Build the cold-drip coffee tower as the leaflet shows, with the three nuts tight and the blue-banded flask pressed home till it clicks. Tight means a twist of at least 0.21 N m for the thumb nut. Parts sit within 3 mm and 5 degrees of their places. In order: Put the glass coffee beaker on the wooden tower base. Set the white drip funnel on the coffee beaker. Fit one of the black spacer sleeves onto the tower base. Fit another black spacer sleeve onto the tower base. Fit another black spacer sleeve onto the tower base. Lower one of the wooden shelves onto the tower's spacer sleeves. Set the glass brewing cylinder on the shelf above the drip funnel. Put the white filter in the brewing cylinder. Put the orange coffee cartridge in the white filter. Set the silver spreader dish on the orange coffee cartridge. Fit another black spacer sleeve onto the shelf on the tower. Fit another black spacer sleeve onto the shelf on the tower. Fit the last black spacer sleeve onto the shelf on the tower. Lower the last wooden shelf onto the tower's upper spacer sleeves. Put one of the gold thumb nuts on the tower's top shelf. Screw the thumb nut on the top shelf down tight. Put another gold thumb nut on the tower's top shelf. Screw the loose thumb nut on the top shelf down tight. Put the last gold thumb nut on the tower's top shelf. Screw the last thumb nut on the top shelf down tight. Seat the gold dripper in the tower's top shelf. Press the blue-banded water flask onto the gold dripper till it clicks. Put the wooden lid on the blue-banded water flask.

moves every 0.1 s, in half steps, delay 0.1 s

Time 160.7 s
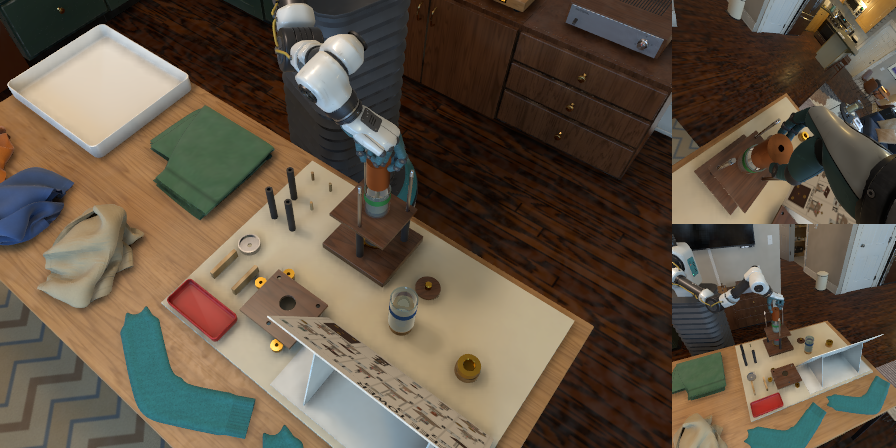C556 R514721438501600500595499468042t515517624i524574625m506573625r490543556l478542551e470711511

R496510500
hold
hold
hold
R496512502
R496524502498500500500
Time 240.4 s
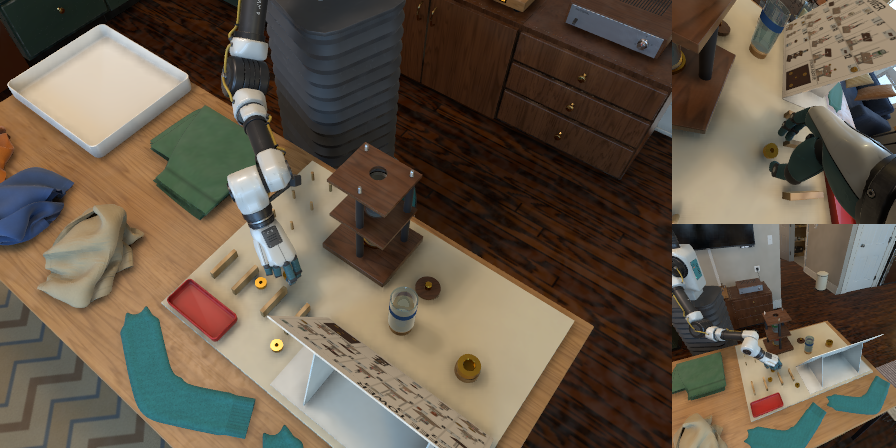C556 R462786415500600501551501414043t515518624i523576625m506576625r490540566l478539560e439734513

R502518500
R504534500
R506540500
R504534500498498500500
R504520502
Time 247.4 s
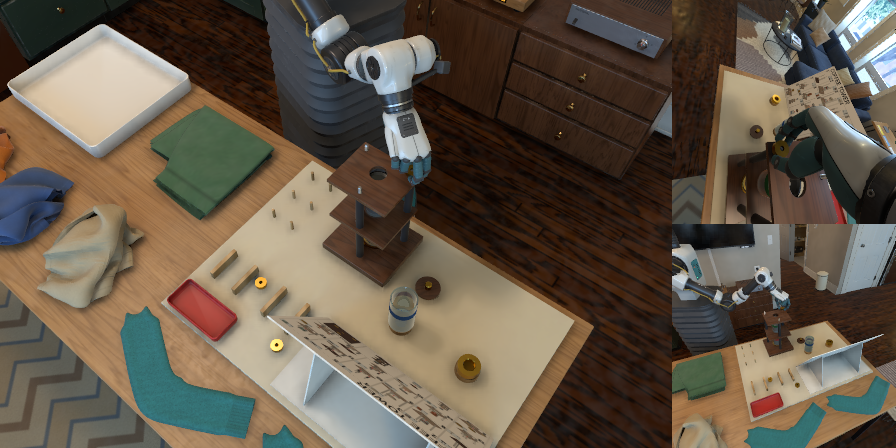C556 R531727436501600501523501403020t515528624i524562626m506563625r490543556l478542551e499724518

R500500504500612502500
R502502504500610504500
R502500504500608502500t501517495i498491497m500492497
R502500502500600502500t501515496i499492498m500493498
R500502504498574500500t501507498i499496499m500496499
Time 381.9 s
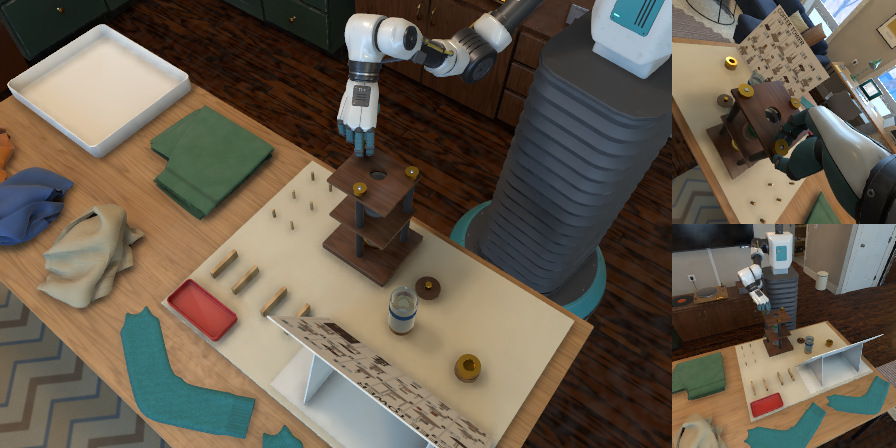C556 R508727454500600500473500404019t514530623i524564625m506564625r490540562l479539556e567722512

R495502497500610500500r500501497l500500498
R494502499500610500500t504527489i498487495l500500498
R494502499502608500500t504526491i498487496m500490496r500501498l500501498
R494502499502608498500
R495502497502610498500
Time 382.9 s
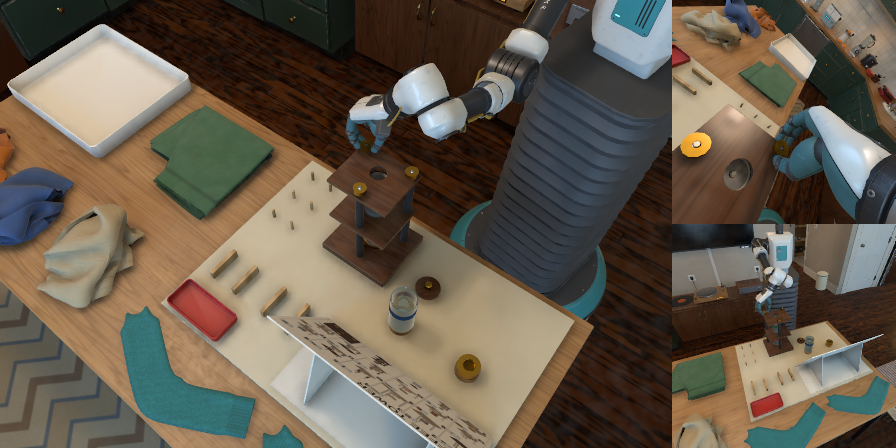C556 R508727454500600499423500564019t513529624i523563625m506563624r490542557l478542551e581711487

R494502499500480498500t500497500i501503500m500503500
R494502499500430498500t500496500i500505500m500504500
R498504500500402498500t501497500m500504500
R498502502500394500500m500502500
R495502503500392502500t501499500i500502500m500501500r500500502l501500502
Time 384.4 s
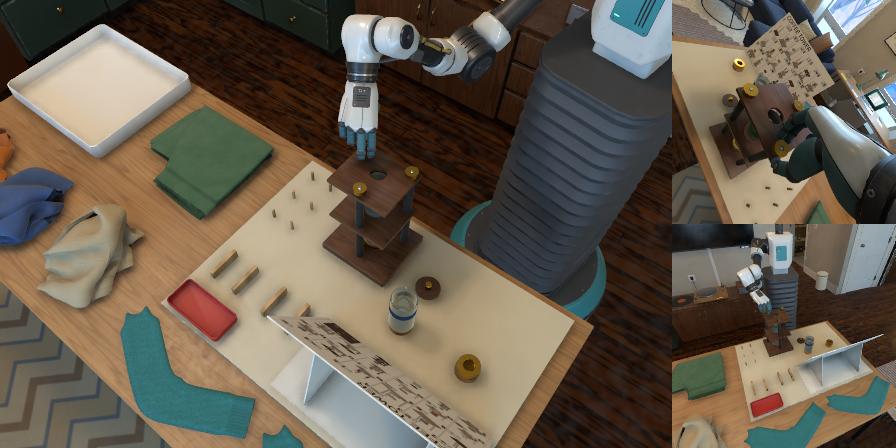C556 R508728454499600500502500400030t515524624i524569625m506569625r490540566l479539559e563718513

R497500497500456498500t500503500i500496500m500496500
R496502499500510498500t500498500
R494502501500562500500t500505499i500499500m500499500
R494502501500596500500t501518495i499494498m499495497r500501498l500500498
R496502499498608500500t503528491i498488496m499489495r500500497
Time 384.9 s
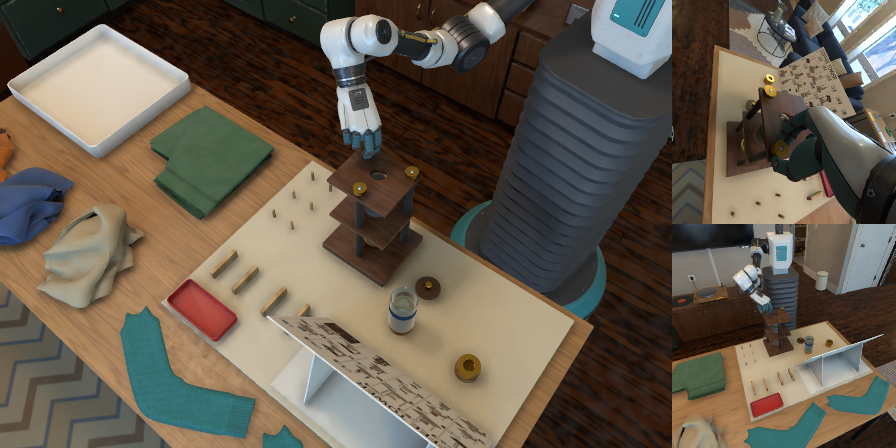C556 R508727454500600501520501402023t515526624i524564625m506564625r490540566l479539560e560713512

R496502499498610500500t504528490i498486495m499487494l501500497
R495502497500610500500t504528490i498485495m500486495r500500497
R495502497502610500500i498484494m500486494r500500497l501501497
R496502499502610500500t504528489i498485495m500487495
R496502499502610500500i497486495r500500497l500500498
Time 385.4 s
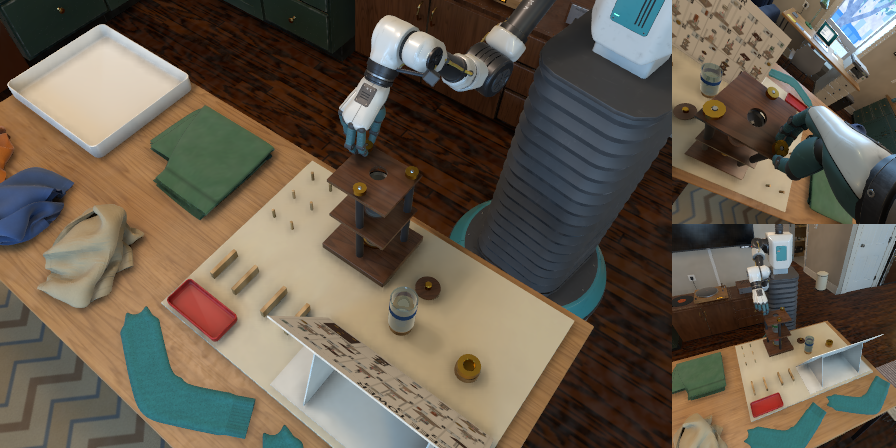C556 R508727454500600499429500430019t514529624i524563625m506563624r491540562l480539556e576726506

R496502499502608500500t504527490i497487496m499488495l500500498
R497502497502610500500t504526491r499501497l500500498
R496502499502610500500t504525491i498487496m500489495l500501498
R496502499502608498500t504524492i498488496
R496502499502608498500t503523492m500490496r500501499l500501499
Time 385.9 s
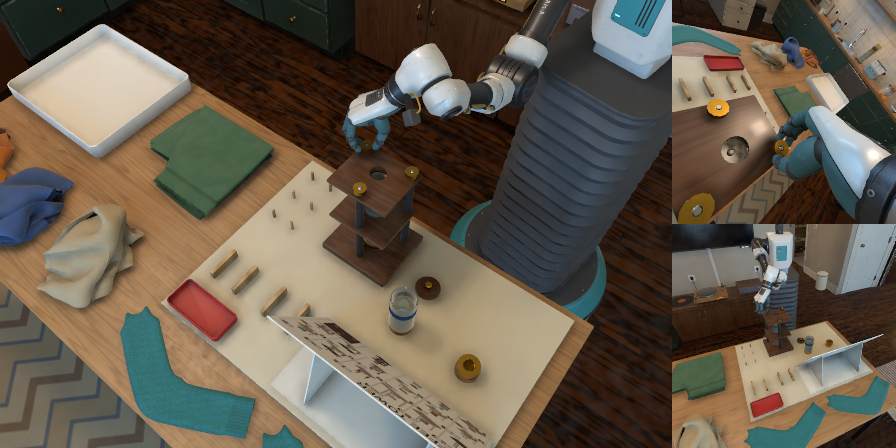C556 R508727454500600499402500522019t515529624i524563625m505563624r490541558l479540553e584720492

R496502499504588501500t503522493i498489496r500501499l500501499
R496500499504548501500t503521493m500491496
Rr500501499l500501499
hold
Rt503522492m499490496r500502499
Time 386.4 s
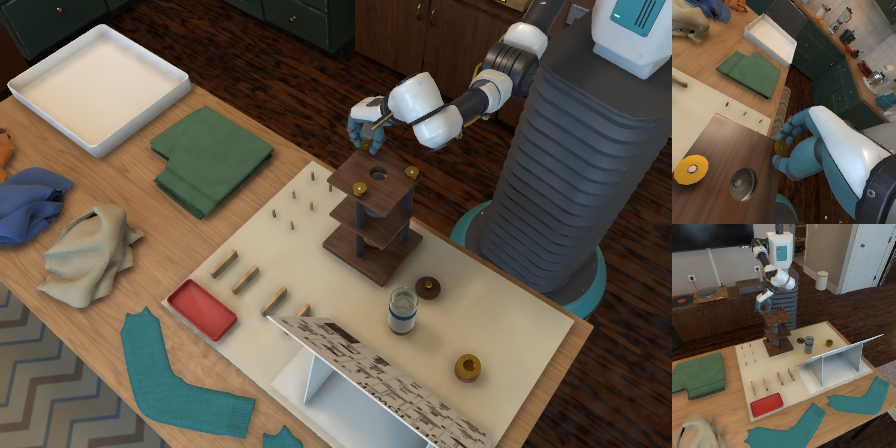C556 R508727454499600500432499573019t515529624i525563625m507563625r490542557l478541551e580707486

Ri497489496
hold
hold
Rt504523492i498488496
Rt504524492i498487496m500489496
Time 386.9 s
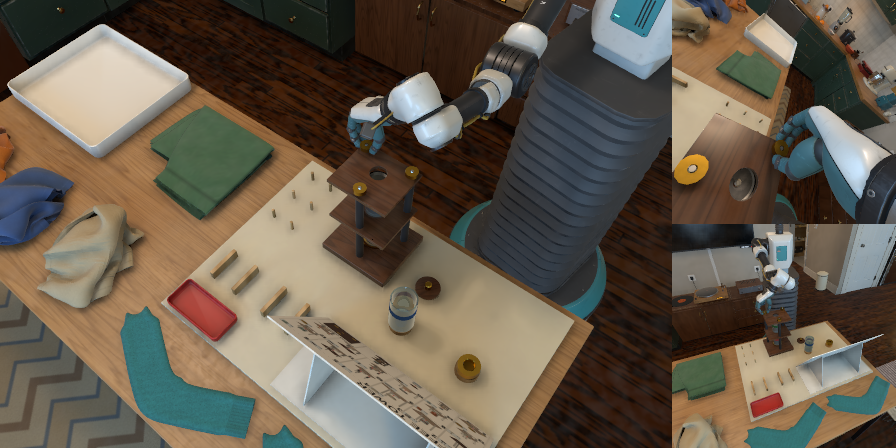C556 R508727454500600500432499573019t515529624i524564625m506563625r490543556l478542551e580707486

hold
R494500499
Rt502520494i498490497m500492497
R494500499498504500500t501508498i499496499m500497499
R496502499498502500500t500499500i500501500m500501500
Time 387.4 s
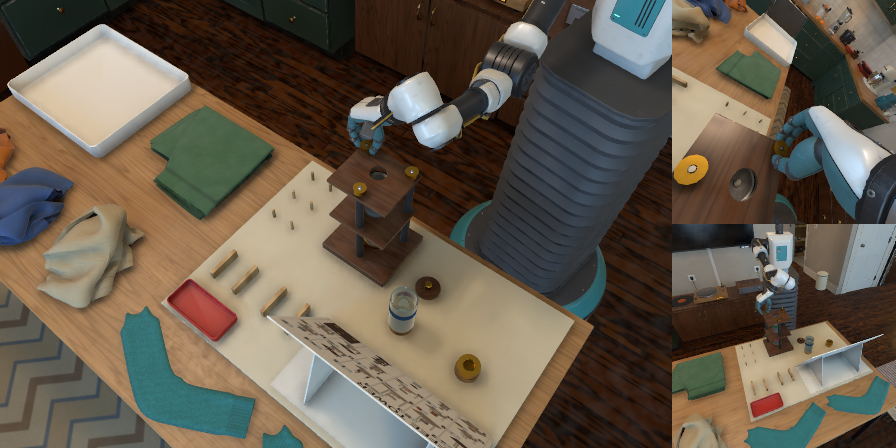C556 R508727454500600500432500573020t515528624i523563625m506563625r490543556l478542551e579707486

R496502499500468500500t500497500i500503500m500503500
R496502499500428500500t500496500i500505500m500505500
R496504499500402498500
R496504499500394500500
R496504501500392500500m500502500r500498504l500498504
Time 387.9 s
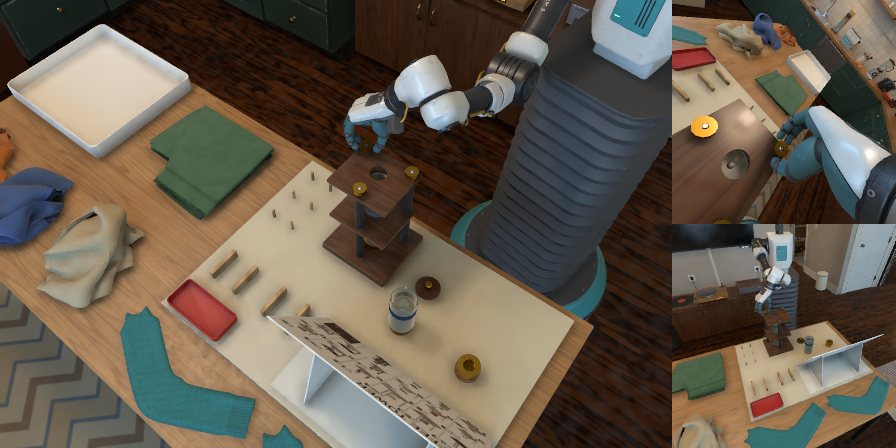C556 R508727454500600500405501530029t515524624i523569625m506568625r490543556l478542551e583717490

R496504501500390500500i500501500l500499503
R494504499500390500500r500498507l501498506
R494504499500390500500r500499504l501500503
R496504499500390500500r500500504l500500503
R496502499500388500500r500500502l500500502
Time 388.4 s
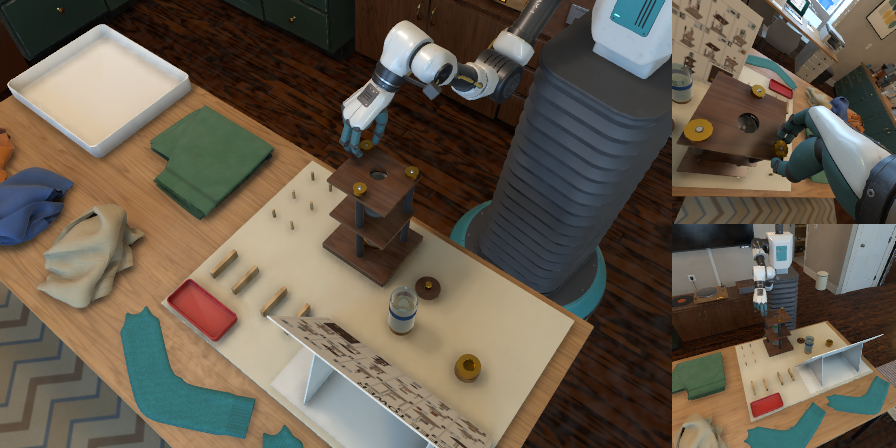C556 R508727454500600500423500436031t515523624i524570625m506569625r490541563l479540557e579726502

R496502499500388498500r500500502
R496502499498390498500t500502500i500498500m501498500r500499502l501499502
R496502499498390498500t500505500i500495500m501495500
R494502501500390498500m500495500
R494502501500418498500t500504500i500495500m500495500
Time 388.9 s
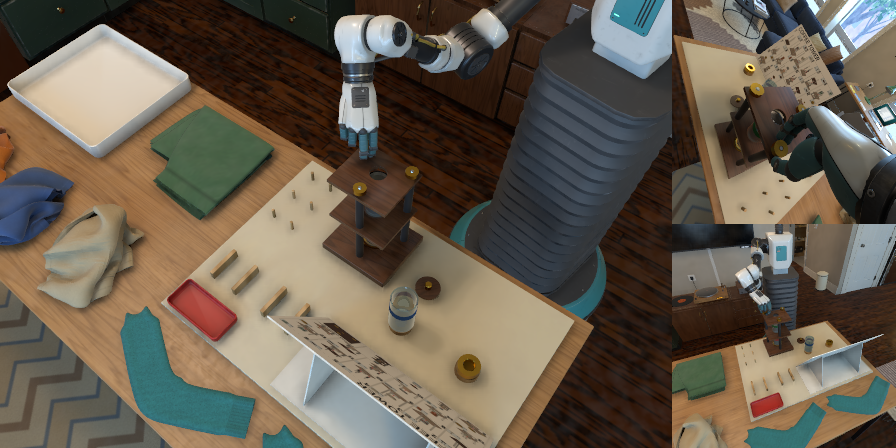C556 R508727454499600500513501401025t515526624i524567625m507566625r490540566l479539559e562717513

R496502499498460498500t500504500i500499500
R496502501500518498500t500508498i499495498m500497498
R496502501500568498500t501520494i499490497m499492496r500500498l500500498
R498504502500598500500t503529489i498485495m499487494r500500497
R496502499500608500500t504529489i498485495l501500497
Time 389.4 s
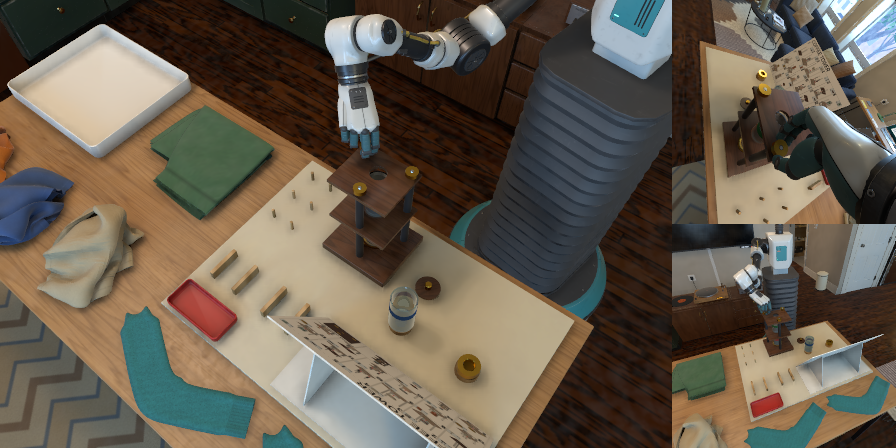C556 R508727454500600501509501400020t514529624i524565625m506564625r490540565l479539558e560713512

R497502497500610500500t505529489i497484495m500485494r500500497
R497502497500610500500r500500497l501501497
R495502497500610500500t505528489m500486494
R497502497500612500500t505527490i498486496m499488495r500500497l500500498
R497502497502610500500t504525491i498488496m499490496l500500498
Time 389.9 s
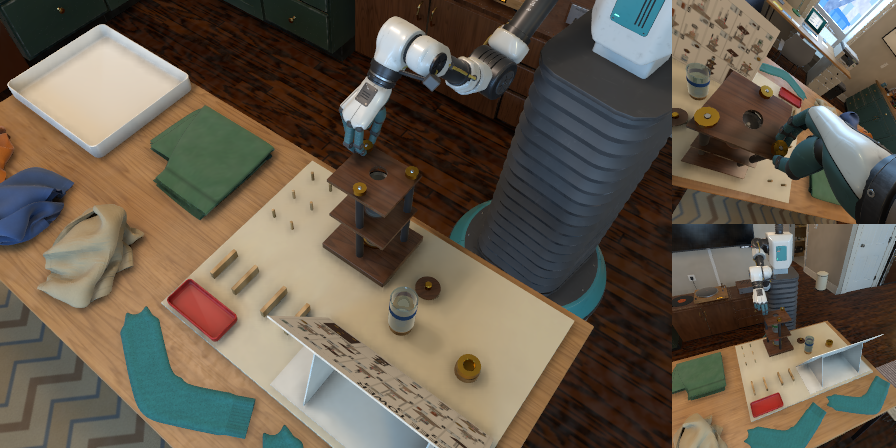C556 R508727454501600499421500439019t514529624i524563625m507562625r491540560l479540555e576726505

R495502497502610500500t504522492i498489496m499491496r500501497l500500498
R495502497504608501500t504520494i498490497m500492497l500501498
R495502497504608499500t504519494i499492497
R497502497502608498500m500493497r499501499l500501499
R497502497502606500500l500501499
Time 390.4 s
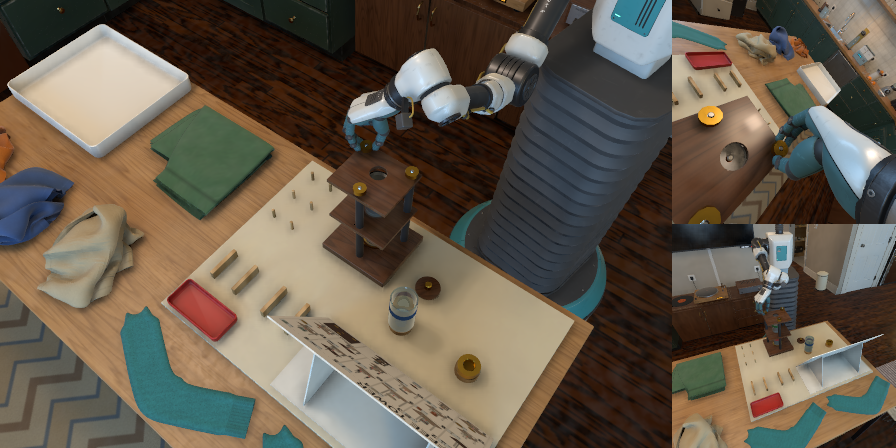C556 R508727454501600499406501534019t514528624i524563625m506563625r491541557l479540552e584719491

R494502499502584500500t502509498i499496499m500496499
R494500499502548500500t500499500i499500500m500499500r501499500l500499500
R494502499502496498500t501497500i500502500m500502500l500499501
R495502497500444498500t501496500i500504500m500504500
R497502497500410498500t502496500i500506500m500506500r500500502l500500502
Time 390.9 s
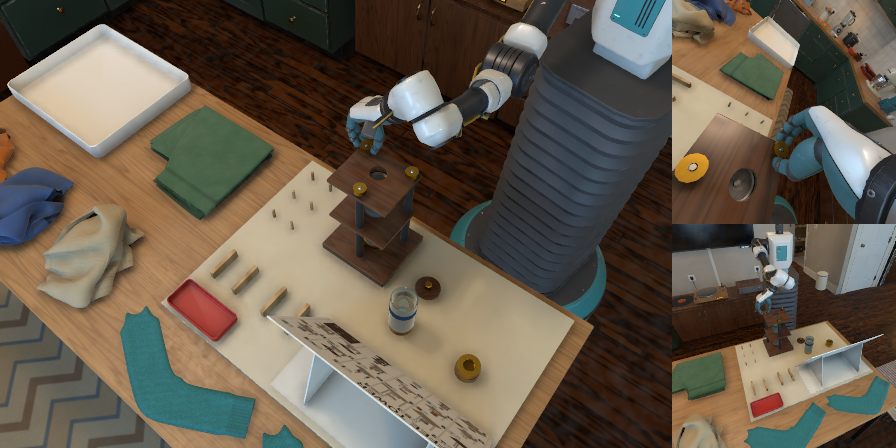C556 R508727454500600500426500567024t513526624i524565625m506564625r491540557l478540552e580708486

R498502502500396500500t501497500i500504500m500505500r499499503
R497502503500392500500t501499500r499500507l501499505
R496502501500392500500m500501500l500499503
R494502501500392500500t501501500
R496502501500390500500r500500502l500500502
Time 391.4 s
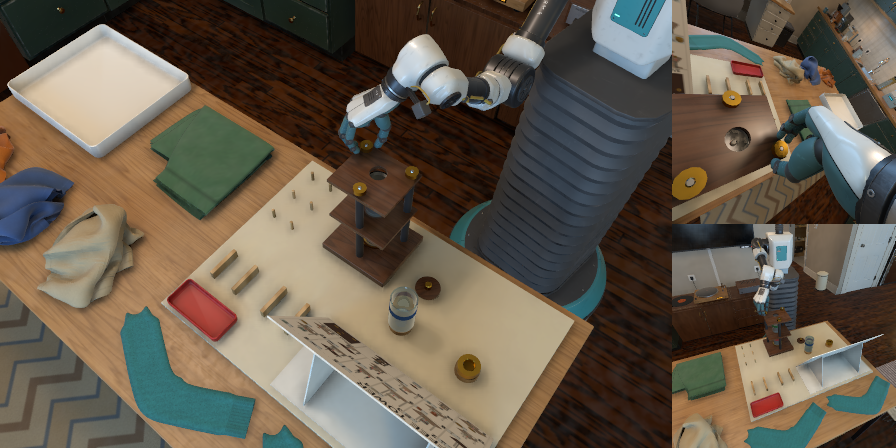C556 R508727454501600500402501478032t514523624i524569625m506570625r490540564l478539556e584723495

R496502499500390500500r500500502
R497502497500388500500
R496502499498390500500l500500502
R496502499498390498500
R496502499500390498500t500505500i500496500m500495500l501500501
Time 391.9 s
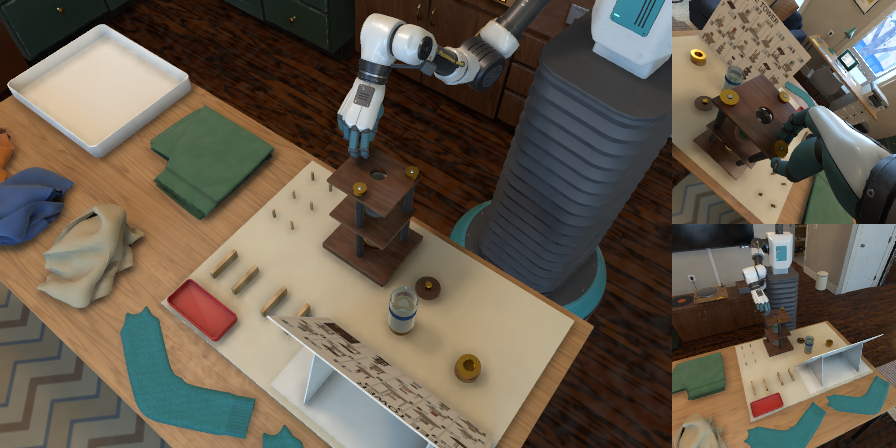C556 R508727454499600500466500406031t515524624i524569625m506570625r490540566l478539559e570724510

R494502499500390498500
R496502499498404498500m500495500
R496500499498442498500t500499500i500496500m500495500
R496502499500492498500t499500500i500498500m500499500
R494502499500550498500t500510497i499497499m500496498r500500499l500500499
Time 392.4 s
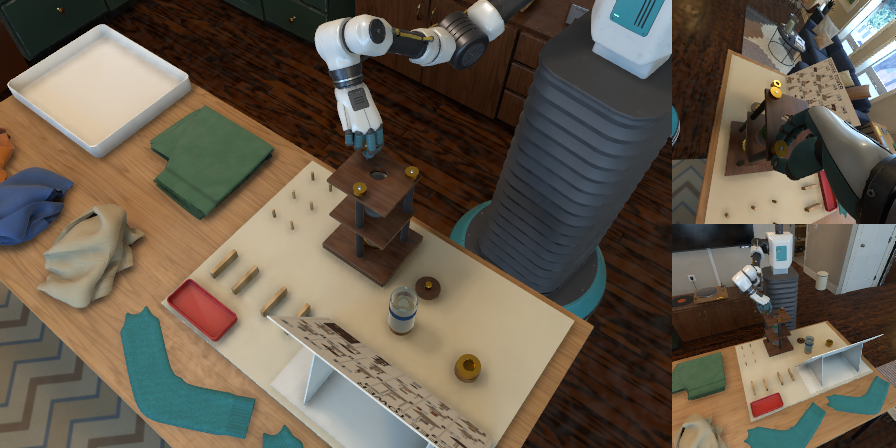C556 R508727454500600500539500408023t516526625i524565625m506564626r490540566l479539559e558708511

R494502501500590500500t502523493i498493498m500492496r500500497l500500497
R496502501500604500500t504532488i498487496m499487494
R496502499500608500500t504529489i498486495r500500497
R495502497500610500500t504529489i498485495m499486494r500500497l501501498
R495502495500610500500l501501498
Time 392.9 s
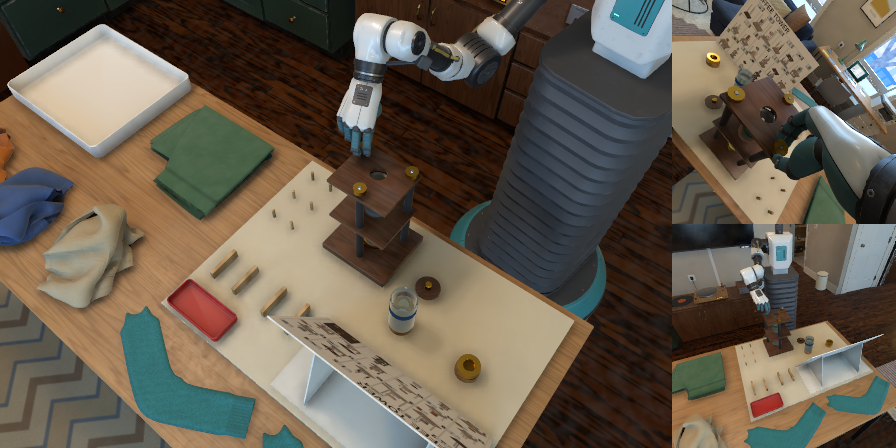C556 R508727454500600500458500409019t515530624i524564625m505563625r490540563l479539556e568723512

R495502497500610500500r500500497l501501498
R497502497502610500500t504528489i498488496m501489495r500500497l500500498
R495502497502610500500t504526490i498489496l500500498
R495502497502610500500t504525491m500490496r500501497l500500498
R495502497502610500500t504524492i498490497l500501498
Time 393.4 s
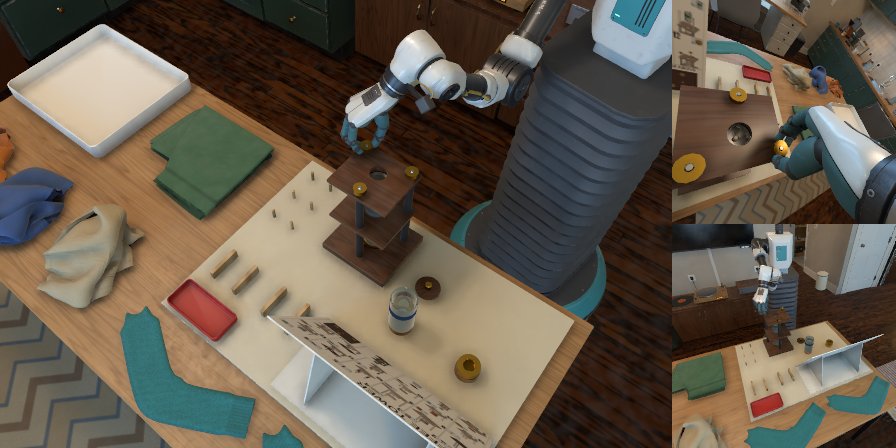C556 R508727454500600499401500487019t514529624i524563625m506562624r490540559l479540553e583725497

R495502497504608499500
R495502497504606499500m500491496r499501499
R495502497502596500500t504523492l500501499
R494500499502558500500r500502499
hold
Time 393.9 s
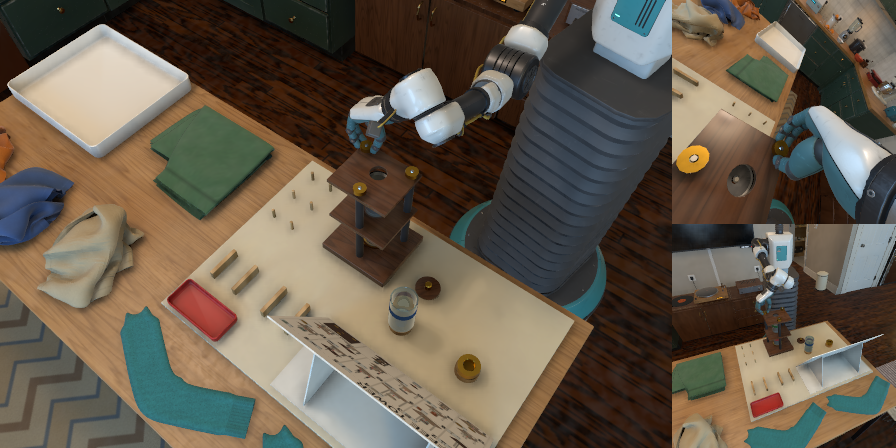C556 R508727454499600499429500571019t514529624i524563625m506563625r490541556l478542551e581710487

hold
R496502501500500500500t506524492m500490496
hold
hold
hold
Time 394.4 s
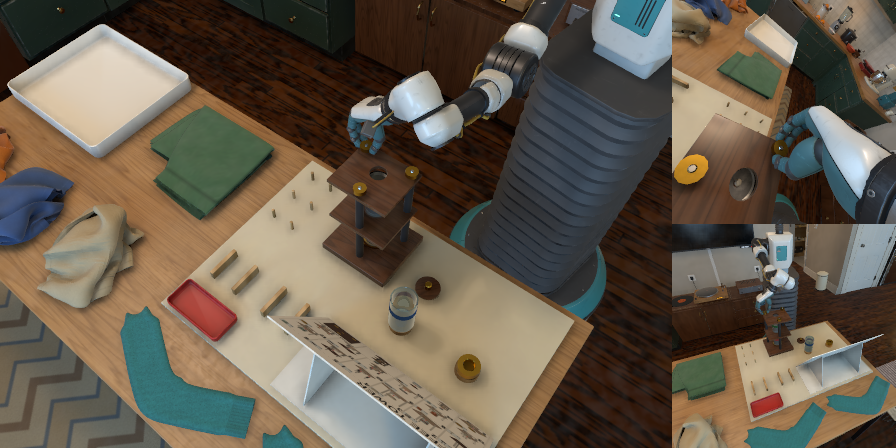C556 R508727454499600499432500573019t515529624i524564625m506563625r490543556l478542551e580708486

R494502499
R494502499500502498500t502514496i499494498m500494498
R494502499502506498500t500501500i500499500m500499500
R492502498502488498500t500498500i500502500m500502500
R492502498502446498500t500496500i500504500m500504500
R496504499500412498500t501497500i500505500m500505500
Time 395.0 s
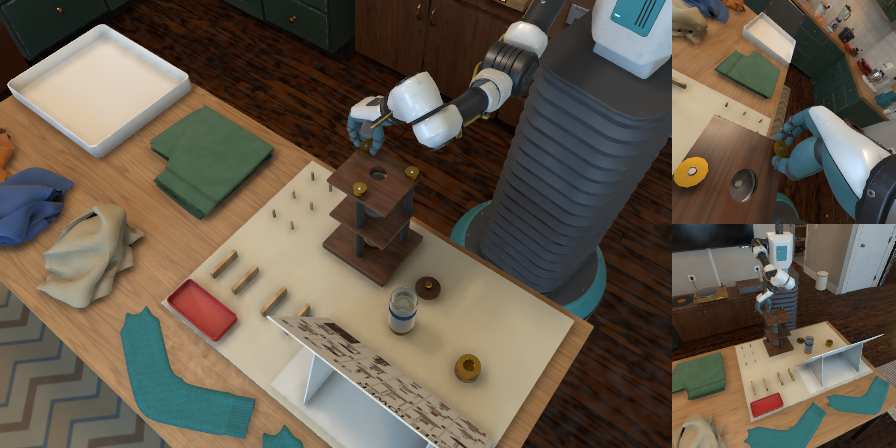C556 R508727454499600500431500572022t514527625i524564625m506564625r490543556l478542551e580708486

R498504500500396498500i500503500
R496502501500392500500r500499502l500499501
R496502501500390500500i500501500m500501500r500498504l500498504
R496502501500390500500r500499503l501497504
R496502501500392500500m500501500r500499506l501498505
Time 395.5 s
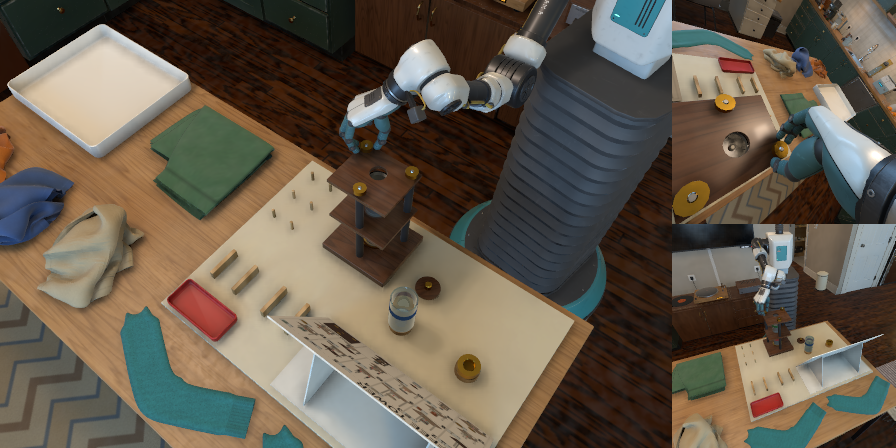C556 R508727454501600500401501490030t515524624i524569625m506569625r490542558l478541552e584723495

R496502499500392500500l500500503
R496504499500388500500r500499504l500500503
R496502499498388500500l500500503
R496502501498390498500r500500502l500500502
R496502499501390496500t500506500i500496500m501495500r500500502l500500502
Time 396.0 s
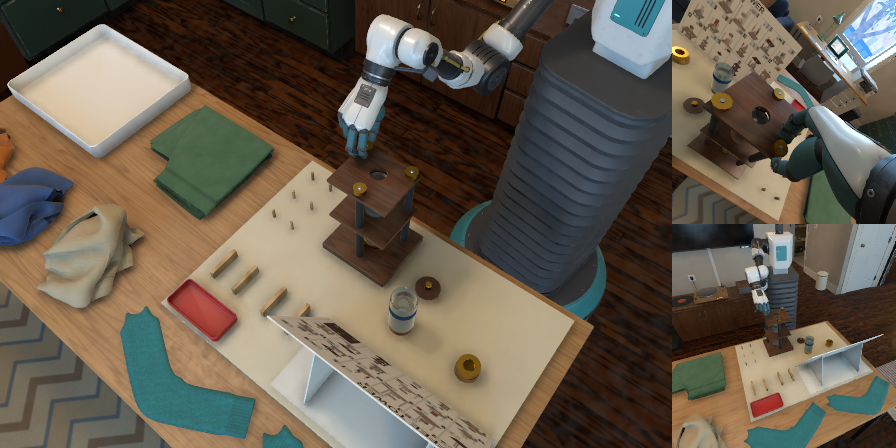C556 R508728454499600501455500411031t515524624i524569625m506570625r491540564l478539558e571725510

R494502499500390498500
R497502497498400498500i500496500m500495500
R496502499498440498500t499500500i500495500m500496500
R496500499498486498500t500508498i499497499m500497499l501500499
R496502499500544498500t501521493i498492497m500492496r499500497l501500497
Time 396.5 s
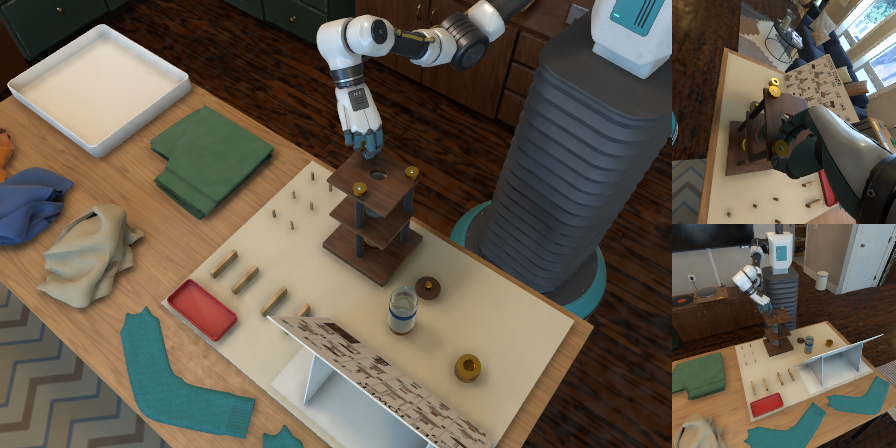C556 R508728454500600500538500408023t516527625i524565625m506565626r491540566l478539560e558708511

R496502501500586500500t503532488i498488496m499488494
R496500499500604500500i498488496m499487494r500500497
R495500497500608500500t504530488i498486496m499486494r500500497l501500498
R495502497500610500500l501501498
R495500497500610500500r500500497l501500498
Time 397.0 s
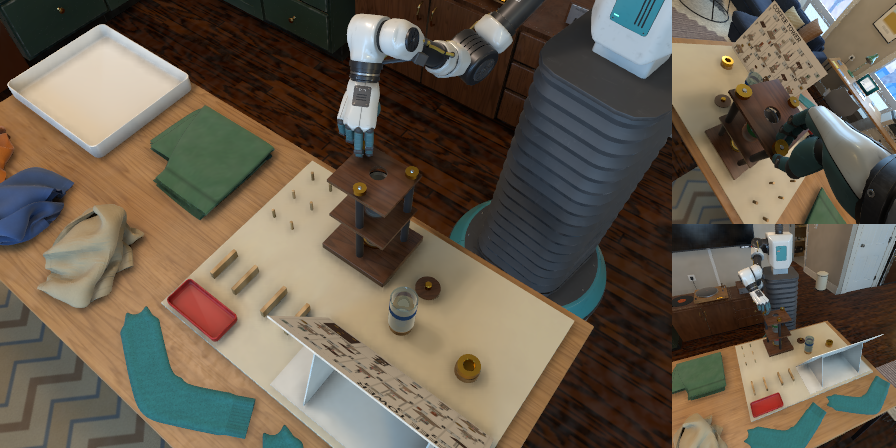C556 R508728454500600500469500405019t515530624i524564625m506564625r490540562l479539557e568723512

R495500497500610500500t503527489i498488496m500488495r500500497l500500498
R495502497502610500500t503525490i498489496m500489495l500500498
R494502499502610500500t503523492i498491497m500490496r500501497l500500498
R494502499504610501500t503522493m500491497l500501498
R494500499504610501500t503522493i498492498
